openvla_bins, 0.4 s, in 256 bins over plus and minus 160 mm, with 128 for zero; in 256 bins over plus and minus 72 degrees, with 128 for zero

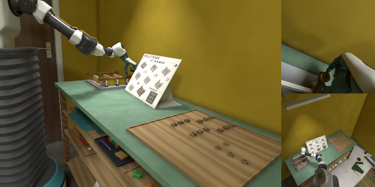R -79 -149 1447, -4 97 25, 91 -6 40, 21, tips 16 22 124, 15 72 125, 7 44 70, -10 41 62, -22 40 57. Base. Camera 1126, 5 -96 -27

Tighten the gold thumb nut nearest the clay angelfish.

128 128 128 131 76 113 55 128 128 128 128 128 128 128 128 129 128 128 130 129 127 130 128 128 128
